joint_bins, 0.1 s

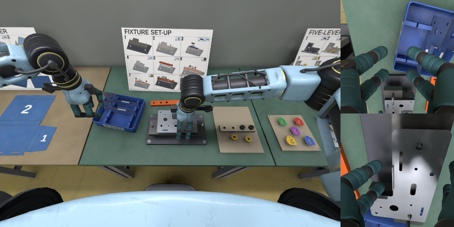R joints 88 31 -105 115 74 -73 -94, 403 -49 80, 13 5 -99, -99 -1 -13, 86, tips 18 -27 131, 19 75 127, -19 76 127, -19 -27 131. L joints 117 71 -117 125 -85 83 51, 393 272 178, 1 0 -100, 100 0 1, 25, tips 19 20 131, 19 -20 131, -19 -20 131, -19 21 131. Torso joints 712. Base. Head 0 58. Camera 122 1 589, 53 0 -85, 0 -100 0

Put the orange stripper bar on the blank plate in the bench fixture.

130 129 130 130 130 126 128 197 128 128 128 128 128 128 128 128 128 128 128 128 128 128 128 128 128 128 128 57 128 128 128 128 128 128 128 128 128 128 128 128 128 128 128 128 128 128
